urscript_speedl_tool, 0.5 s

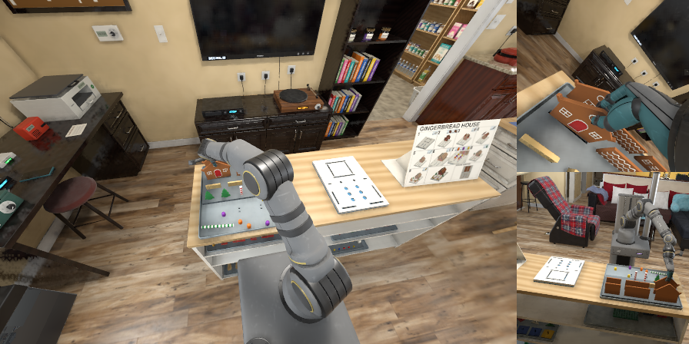R -202 588 558, 0 100 4, -16 -4 99, 3, tips 13 30 105, 20 44 106, 6 46 105. Base. Camera 1554, 0 76 65, 100 0 0

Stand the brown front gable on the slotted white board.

speedl(in_tool([0.000, 0.000, -0.015, 0.00, 0.00, 0.00]), a=5)
rq_move(255)
set_thumb([0.000, 0.002, -0.001])
set_index([0.000, -0.004, -0.001])
set_middle([-0.001, -0.004, -0.001])
set_base([0.000, 0.000, 0.000])
